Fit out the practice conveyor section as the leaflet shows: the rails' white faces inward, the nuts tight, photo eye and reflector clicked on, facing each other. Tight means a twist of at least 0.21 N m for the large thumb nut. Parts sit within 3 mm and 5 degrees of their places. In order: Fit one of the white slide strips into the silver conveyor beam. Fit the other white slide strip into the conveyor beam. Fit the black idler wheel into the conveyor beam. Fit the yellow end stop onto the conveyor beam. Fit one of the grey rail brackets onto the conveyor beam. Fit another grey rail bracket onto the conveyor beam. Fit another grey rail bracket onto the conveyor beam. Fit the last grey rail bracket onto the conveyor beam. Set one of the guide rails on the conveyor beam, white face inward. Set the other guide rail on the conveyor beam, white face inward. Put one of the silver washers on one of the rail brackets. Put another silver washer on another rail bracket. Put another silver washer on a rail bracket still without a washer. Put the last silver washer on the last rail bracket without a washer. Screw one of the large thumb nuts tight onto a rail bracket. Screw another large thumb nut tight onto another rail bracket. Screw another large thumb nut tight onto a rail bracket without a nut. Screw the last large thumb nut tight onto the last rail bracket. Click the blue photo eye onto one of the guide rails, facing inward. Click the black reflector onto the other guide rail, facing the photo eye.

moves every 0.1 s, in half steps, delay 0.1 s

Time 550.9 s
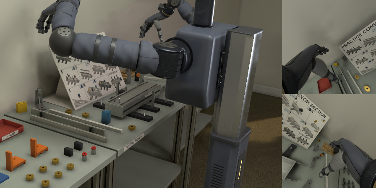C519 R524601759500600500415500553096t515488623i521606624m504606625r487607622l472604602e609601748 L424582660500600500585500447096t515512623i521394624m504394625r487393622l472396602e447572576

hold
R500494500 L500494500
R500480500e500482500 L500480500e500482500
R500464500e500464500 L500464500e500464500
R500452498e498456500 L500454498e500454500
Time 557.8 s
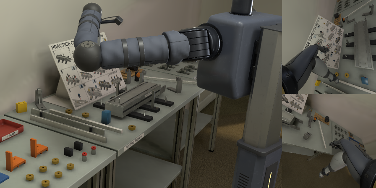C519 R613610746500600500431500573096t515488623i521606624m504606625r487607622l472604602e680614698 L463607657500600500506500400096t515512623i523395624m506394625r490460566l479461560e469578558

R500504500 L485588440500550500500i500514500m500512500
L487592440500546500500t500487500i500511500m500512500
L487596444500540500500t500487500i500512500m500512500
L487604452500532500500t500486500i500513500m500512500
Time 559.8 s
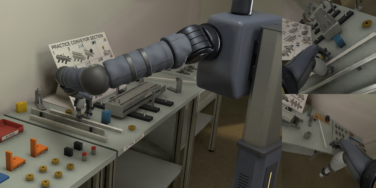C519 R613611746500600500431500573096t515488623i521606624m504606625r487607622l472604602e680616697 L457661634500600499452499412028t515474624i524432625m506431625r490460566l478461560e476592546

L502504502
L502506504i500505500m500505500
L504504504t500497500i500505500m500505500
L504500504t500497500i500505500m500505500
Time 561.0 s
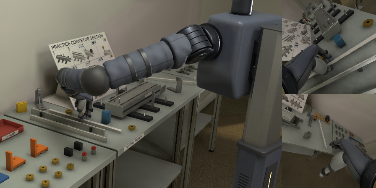C519 R613612746500600500431500573096t515488623i521606624m504606625r487607622l472604602e680616697 L458663635500600499452499412009t515468624i524444625m506444625r490460565l479461559e476593547

L500494500m500504498r500500497
L502480500i499505498m500505498r500500497l501500498
L502462502500498500500r500500497l500500498
L504440504500496500500r500500497l500500498
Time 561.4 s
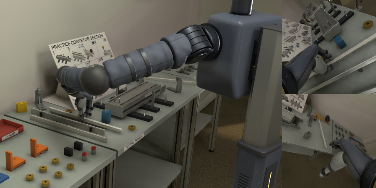C519 R613612746500600500431500573096t515488623i521606624m504606625r487607622l472604602e680616697 L458661635500600499452499412008t515466624i524443625m506443625r490460562l479460556e476593547

L510420512500492500500
L519408526500484500500r500499497l500499498
L533410543500474500500e492470500
L543428559500462500500e490478510
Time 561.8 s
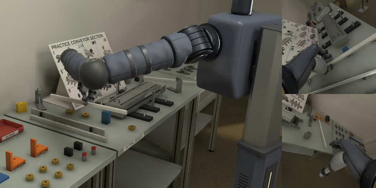C519 R613611746500600500431500573096t515488623i521606624m504606625r487607622l472604602e680616697 L461643639500600499461499408008t515466624i524444625m507443625r490459558l479460553e475587545

L550450569500452500500r500499498l500499498
L554472571500444500500
L552484571502438500500
L552494569502436498500r499498499
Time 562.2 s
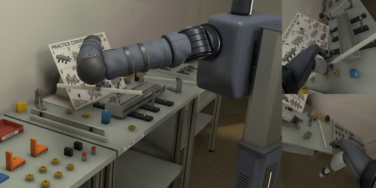C519 R613611746500600500431500573096t515488623i521606624m504606625r487607622l472604602e680616697 L472633654500600499497499400008t515466624i524444625m507443625r490458556l478458551e472585549

L550500569502436500500
L548502569500436500500
L548502571502436500500
L550504571502436502500
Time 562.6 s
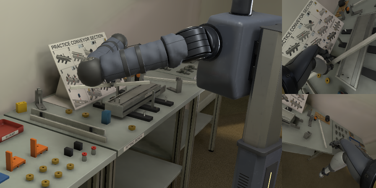C519 R613611746500600500431500573096t515488623i521606624m504606625r487607622l472604602e680616697 L483633669501600500543500410008t515466624i524444625m507443625r490457556l478458551e471592566

L554508573500438502500
L556510575498442500500
L554516573498448500500e549526631
L549524565500458500500e550518607
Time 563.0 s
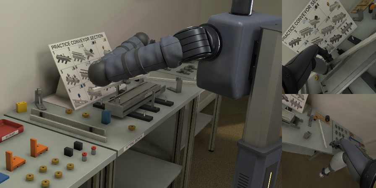C519 R613611746500600500431500573096t515488623i521606624m504606625r487607622l472604602e680616697 L494635685500600501578500437008t515466624i524444625m507444625r490457556l478458551e476601594

L539530551500470502500
L521536526500484502500
L508534508
L500520500
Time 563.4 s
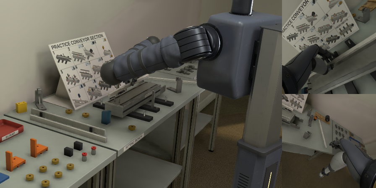C519 R613612746500600500431500573096t515488623i521606624m504606625r487607622l472604602e680616697 L501641694499600500588501453008t515466624i524444625m507444625r490457556l478458551e485605611

hold
hold
hold
L502502500
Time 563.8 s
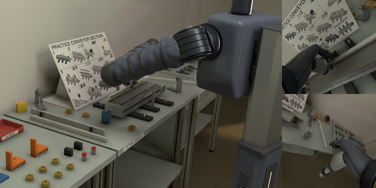C519 R613612746500600500431500573096t515488623i521606624m504606625r487607622l472604602e680616697 L501643694499600501588501453008t515466624i524444625m507444625r490457556l478458551e486607611

L502506502502500498500
L502510502
L500510502502500500500
L502508502502500500500
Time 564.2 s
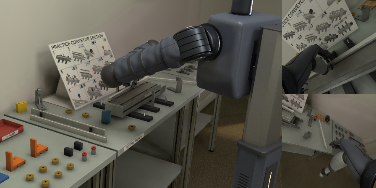C519 R613611746500600500431500573096t515488623i521606624m504606625r487607622l472604602e680616697 L501645695500600502588501453008t515466624i524444625m507444625r490457556l478458551e486607611

L502508502
L500508500
L500508498
L498506498
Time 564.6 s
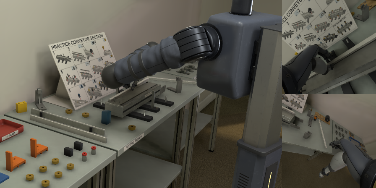C519 R613612746500600500431500573096t515488623i521606624m504606625r487607622l472604602e680616697 L502646695500600502588501453008t515466624i524444625m507444625r490457556l478458551e487608610

L496504496
L496502492t502491498
L498500492
L496500494
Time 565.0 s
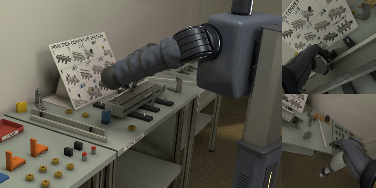C519 R613612746500600500431500573096t515488623i521606624m504606625r487607622l472604602e680616697 L501647694500600502588501453008t515466624i524444625m507444625r490457556l478458551e486609609

L498500496498498502500
L500502498496498502500
hold
hold
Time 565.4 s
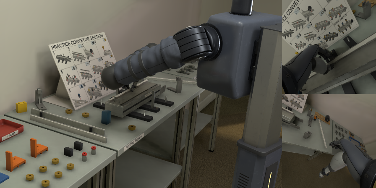C519 R613612746500600500431500573096t515488623i521606624m504606625r487607622l472604602e680616697 L501647694499600501588501453008t516466624i524444625m507443625r490457556l478458551e486609610

hold
Rr500497501
Ri501500500m501500500r500476499l501488505
Ri502500500m502500500r501442481l504457504
Ri502500500r502440455l507437481
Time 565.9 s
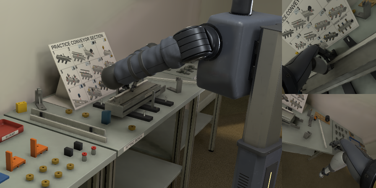C519 R613612746500600500431500573096t515488623i522605624m504606625r487591622l473597606e680616697 L501647694499600501588501453008t516466624i524444625m507443625r490457556l478458551e487609610

Rr503462450l506450456
Rl503478457
Rr501499489l500498476
Rr500500498l500501494
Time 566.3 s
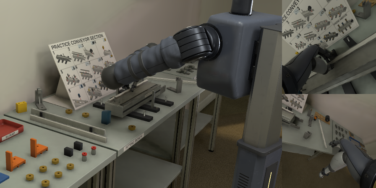C519 R613612746500600500431500573096t515488623i523606624m506606625r490540572l479537568e680616697 L501647694499600501588501453008t516466624i524444625m507443625r490457556l478458551e487609610

R496502502r500501496l500501496 Lt500494498i499503499m499504498
R482510512500504500500 Lt500499500i500501500m500501500
R463520525500510500500 Lt500501500i500499500m500499500
R443532541500518500500 Lt500502500i500498500m500498500
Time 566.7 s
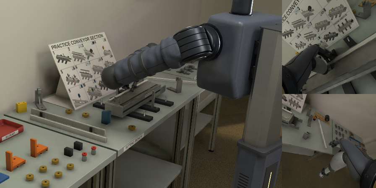C519 R610613748500600500433500574096t515488623i523606624m506606625r490541567l478539560e680615698 L501647694499600501588501453009t516467624i524443626m506443626r490457556l478458551e487609610

R431540550500524500500 Lt500504500i500496500m500496500
R423546556502530500500e447500545 Lt500506500i500494500m500493500r500501501l500500501
R421548560502536502500 L500494500t499507500i500493500m500493500r500502504l501502503
R419548560502540502500 L498472498t498507500r500501503l501502505
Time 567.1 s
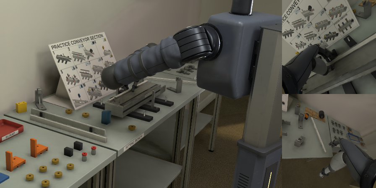C519 R595622759501600499449501586096t515488623i523606624m506606625r490541567l478539559e673613707 L501647693499600501589501453019t517471624i524438625m507437626r490457556l478458551e486609610

R421546558502540500500t500505501i500491501m500494500 L492450486500502500500t499502500r500502506l500501503
R419546556502540500500t500512501i500485501m500488500 L477442453t499498500r500500504l500500502e465472463
R419546556502542502500i501486501m500488500 L462446419500504500500r500500504l500500502
R417546556502540502500t500513500i501489500m500488500 L452452399500506500500r500500502
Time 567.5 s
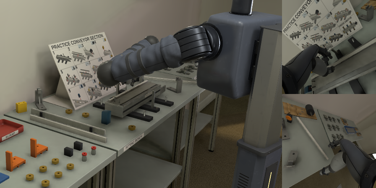C519 R579633772500600499477501597085t515496624i523594626m506598625r490541567l478539559e652618714 L498637687499600501588501452025t515474624i524434625m506434626r490459562l478460556e483605607

R419548556502538500500t500513500i500489500m500488500 L448462391498506498500r500500502l500500502
R421552556502534500500t500514500i500489500m500488500 L448466389498508498500r500500502e463468377
R425556554502530500500t500513500i500489500m500488500 L448468389498508500500r500500502l501500502e471460367
R435556545502522500500t500511500i500488500m500488500 L448470389500508500500e485456360
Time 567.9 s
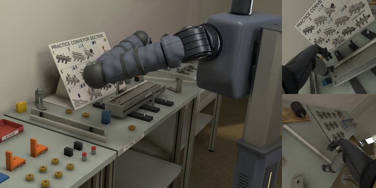C519 R561644785500600499503501600055t515512624i524580626m506583625r490541567l478539559e628619717 L487629664499600501585501447024t515473624i524434625m506434626r490459565l478460558e473600583

R451550533502516500500t500510500i500493500m500488500 L448472389500510498500r500501501e499446354
R472544519t500508500i500494500m500495500 L448470389498510498500l500501501e511432350
R486536508502504502500t500502500i500497500m500495500 L450468389498510500500
R496520502t500503500 L450468391500508500500
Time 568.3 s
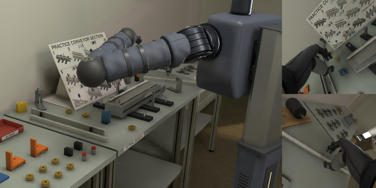C519 R552654791501600500513500599033t515523624i524570626m506571625r490541567l478539559e612616716 L475623639500600500581500442024t515473624i524434625m506434626r490460566l479461560e473588551

Rt500503499i500497499m500497499r500500499 L450470389500508500500
Rt499500500i500499500m500499500 L448470389498508500500
R500500500t500503500i500498500m500498500 L448470393498508500500
Rt501508498i499496499m500496499r500500498l501500498 L454474405e586414422
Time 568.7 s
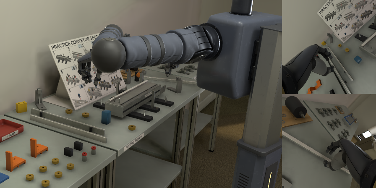C519 R552655791500600500514500599028t515525624i524568625m506568625r490541566l478539559e612617716 L464616615499600500577500436024t515473624i524434625m506434626r490460566l478461560e486566522

Rt500501500i500501500m501500500r500499500l501500500 L462478419500504498500e573438448
Rr500500501l500500501 L471482441
L481488462
Rm500501500 L490496480500500500500
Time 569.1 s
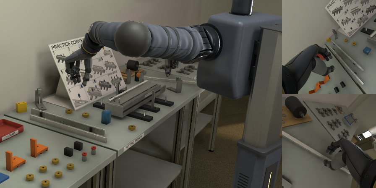C519 R552655791500600500514500599026t515527624i524568625m507568625r490540566l479539559e612617716 L457612600500600500575500434024t515473624i524434625m506434626r490460566l478461560e502551509

hold
hold
R500514504
R500528506500498500500
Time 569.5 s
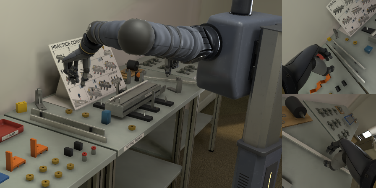C519 R552656792500600500514500599027t515526624i524568625m507568625r490540566l478539560e612617716 L456611598500600500575500434024t515473624i524434625m506434626r490460566l478461560e504550508

R498530504
R498524502
R500514500
R500508500t500504500i500496500m500496500
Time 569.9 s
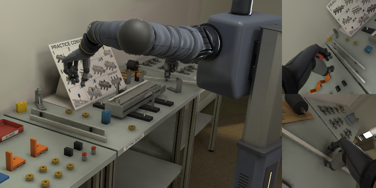C519 R552662792500600500513500599027t515526624i524568625m507568625r490540566l478539560e611617715 L456611598500600500575500434024t515473624i524434625m506434626r490460566l478461560e504550508

R500504500i500495500
R500504500t500504500i500495500m500495500
R500504500t500504500i500495500m500495500
Ri500495500m500495500
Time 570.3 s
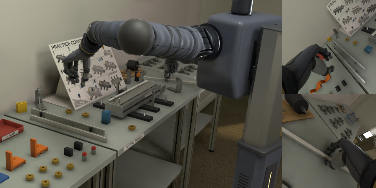C519 R552663792500600500513500599018t515530624i524563625m507564625r490540566l478539560e611618715 L456611598500600500575500434024t515473624i524434625m506434626r490460566l478461560e504550508

Rt500503500i500494500m500495500
Rt500503500i500494500m500495500
Rt500504500i500494500m500495500
Rt500499500i500499499m500495500
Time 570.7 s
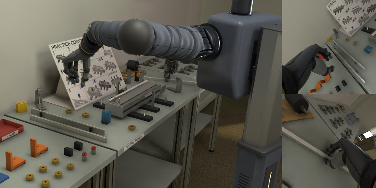C519 R552663792500600500513500599010t515533624i524558626m507558625r490540566l478539560e610618715 L456611598500600500575500434024t515473624i524434625m506434626r490460566l478461560e504550508

Rt500504499i499497499m500499499r500500499
Rt501509497i499496498m499498498r500500497l501500498
Rt501512497i499495499m499498498
Rt501511497i499495498r500500497l501500497
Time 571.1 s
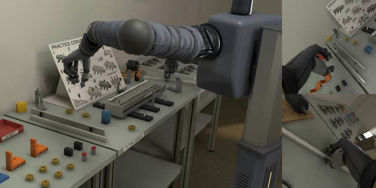C519 R552663792500600500513500599008t515533624i524556626m506557625r490540565l479539559e610618715 L456611598500600500575500434024t515473624i524434625m506434626r490460566l478461560e504550508

R500496500i499494498m500496498r500500497
R500486500r500500497l501500497
R500468498r500500497
R498444490500498500500r500500497l500500498
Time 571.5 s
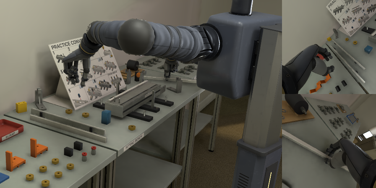C519 R552662792500600500513500599008t515534624i524556626m506557625r490540562l479539556e611617715 L456611598500600500575500434024t515473624i524434625m506434626r490460566l478461560e504550508

R492426478500494500500l500500498
R483424452500488498500r500501497l500500498
R474430427498482498500
R468446411498476500500l500501498e514512494
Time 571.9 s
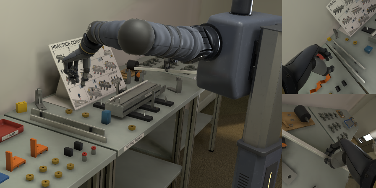C519 R549646785500600501507499600008t515534624i524556626m506557625r491541558l479540553e612617716 L456611598500600500575500434024t515473624i524434625m506434626r490460566l478461560e504550508

R466462403498472500500
R464476399498468500500r499501499
R462482397498464500500
R462486397498462500500r499501499l500501499
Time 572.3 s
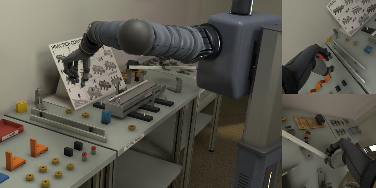C519 R542638764500600500485500599008t515534624i524556626m506557625r490542557l479541552e615621713 L456611598500600500575500434024t515473624i524434625m506434626r490460566l478461560e504550508

R462488397498460500500
R462488399498458500500
R464490399498458498500e494508490
R464488399500460500500e490506490
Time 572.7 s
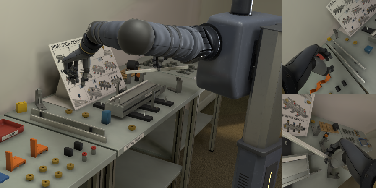C519 R534635742500600500456500590008t515534624i524556626m506557625r490542556l478541551e615625709 L456611598500600500575500434024t515473624i524434625m506434626r490460566l478461560e504550508

R464486399500460500500
R464488399498460500500
R464488399498462500500
R464490399498464500500
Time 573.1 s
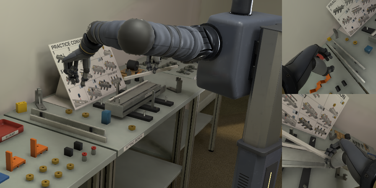C519 R526632720500600500432500573008t515534624i524556626m506557625r490542556l478541551e612626707 L456611598500600500575500434024t515473624i524434625m506434626r490460566l478461560e504550508

R462492399498466500500
R462502397500470500500e466502481
R464514401500474500500e474494495
R474532421498480500500e488500496
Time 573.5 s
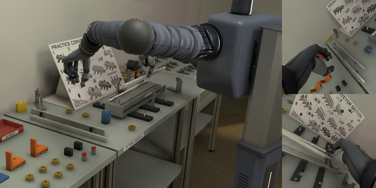C519 R518632698501600500416500554008t515534624i524556626m506557625r490542556l478541551e604627702 L456611598500600500575500434024t515473624i524434625m506434626r490460566l478461560e504550508

R481546446498488500500e502506494
R491548472498494500500e512508496
R498540492
R502524500
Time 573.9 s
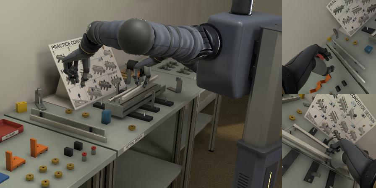C519 R514640688501600500412501547008t515534624i524556626m506557625r490542556l478541551e603627702 L456611598500600500575500434024t515473624i524434625m506434626r490460566l478461560e504550508

R500508500500500502500
R500500500
hold
hold
hold
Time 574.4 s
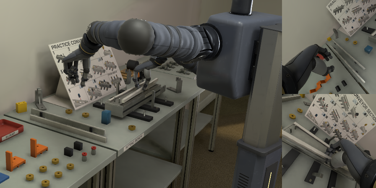C519 R514643687500600500412500547008t515534624i524556626m506557625r490542556l478541551e605629701 L456611598500600500575500434024t515473624i524434625m506434626r490460566l478461560e504550508

R500504502500502502500
R500510504498504504500
R500512502498504502500
R500508502498504502500
hold
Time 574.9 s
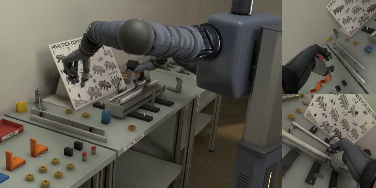C519 R514645688499600499413500549008t515534624i524556626m506557625r490542556l478541551e606630700 L456611598500600500575500434024t515473624i524434625m506434626r490460566l478461560e504550508

hold
hold
R498500500
R498500496500500502500
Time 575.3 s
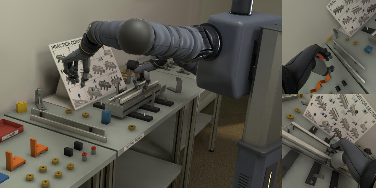C519 R514645688498600498413499550008t515534624i524556626m506557625r490542556l478541551e607630700 L456611598500600500575500434024t515473624i524434625m506434626r490460566l478461560e504550508

R498502494
R498502496
R498502498
R500506498
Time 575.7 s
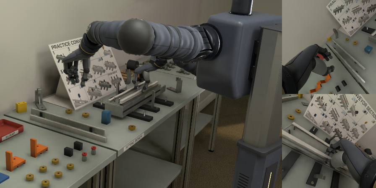C519 R513646687497600498413498550008t515534624i524556626m506557625r490542556l478541551e606630700 L456611598500600500575500434024t515473624i524434625m506434626r490460566l478461560e504550508

R500508500
R502508502
R504504504
R504502506t502511497i498494498r500501500
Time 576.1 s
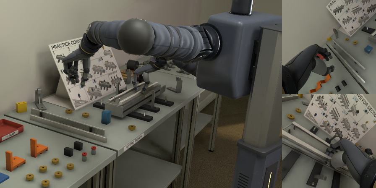C519 R513647687497600498413498550008t515534624i524556626m506557625r490542556l478541551e607631699 L456611598500600500575500434024t515473624i524434625m506434626r490460566l478461560e504550508

R504502508
hold
R502500504
R502502502502502500500
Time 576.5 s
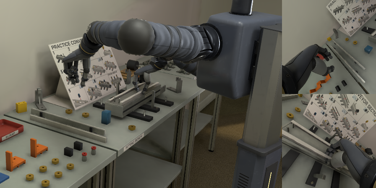C519 R514647688497600498413498550008t515534624i524556626m506557625r490543556l478541551e608631700 L456611598500600500575500434024t515473624i524434625m506434626r490460566l478461560e504550508

R500502502
R500502502502500498500
hold
hold
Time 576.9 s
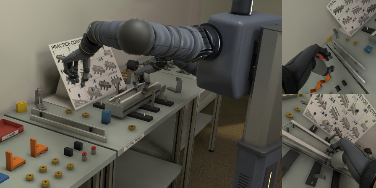C519 R514648688497600499413498550008t515534624i523556626m506557625r490543556l478541551e608631700 L456611598500600500575500434024t515473624i524434625m506434626r490460566l478461560e504550508

Re502488518
Re501464544
Re499448560
Re497440562
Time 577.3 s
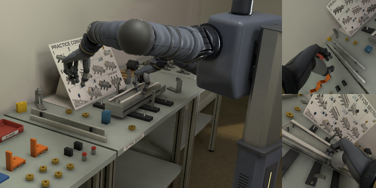C519 R514648688498600500413498550008t515534624i523556626m506557625r490543556l478541551e607627704 L456611598500600500575500434024t515473624i524434625m506434626r490460566l478461560e504550508

Re495436556
Re493432552
Re491430548
Re487430542
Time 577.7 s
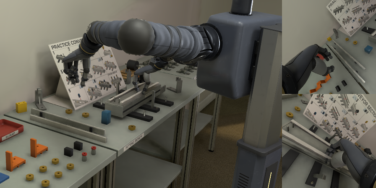C519 R514648688498600500413498550008t515534624i523556626m506557625r490543556l478541551e606614716 L456611598500600500575500434024t515473624i524434625m506434626r490460566l478461560e504550508

Re485428536
Re489446524
hold
hold
